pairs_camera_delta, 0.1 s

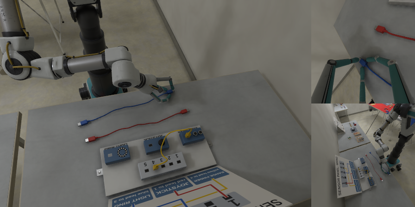R 62 -57 858, 59 14 79, -69 60 41, 27, tips 0 -21 200, 18 8 198, -18 8 199. Camera 1503, 9 -53 -84

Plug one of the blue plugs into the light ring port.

position x=-1 y=+2 z=+3 rotation rx=-0.1 ry=-0.1 rz=+0.1 grip=+2 thumb thumb_x=+0 thumb_y=+1 thumb_z=+0 index index_x=+0 index_y=+3 index_z=+1 middle middle_x=+0 middle_y=+4 middle_z=+1
